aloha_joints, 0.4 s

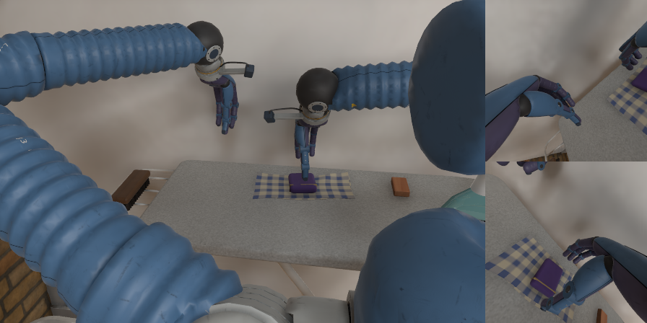R joints 116 7 -96 97 -112 79 -94, 694 241 946, 0 0 -100, 99 15 0, 98, tips 15 -15 141, 23 98 142, 6 98 142, -11 99 137. L joints -24 118 41 110 90 -59 43, 713 431 1028, -3 0 -100, -100 1 3, 21, tips 15 -24 144, 23 -60 142, 6 -60 142, -11 -61 137. Torso joints 228. Camera -220 185 1407, 87 20 -44, 20 -98 -3
[-0.412, 2.051, 0.710, 1.923, 1.566, -1.022, 0.749, 0.18, 0.015, -0.024, 0.144, 0.023, -0.060, 0.142, 0.006, -0.060, 0.142, -0.011, -0.061, 0.137, 2.016, 0.114, -1.680, 1.685, -1.947, 1.376, -1.645, 0.84, 0.015, -0.015, 0.141, 0.023, 0.098, 0.142, 0.006, 0.098, 0.142, -0.011, 0.099, 0.137, 0.228]

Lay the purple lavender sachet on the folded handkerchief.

[-0.413, 2.051, 0.710, 1.923, 1.566, -1.022, 0.748, 0.18, 0.015, -0.023, 0.144, 0.023, -0.061, 0.142, 0.006, -0.060, 0.142, -0.011, -0.061, 0.137, 2.087, 0.173, -1.620, 1.756, -1.867, 1.436, -1.659, 0.85, 0.015, -0.015, 0.141, 0.023, 0.098, 0.142, 0.006, 0.097, 0.142, -0.011, 0.099, 0.137, 0.228]
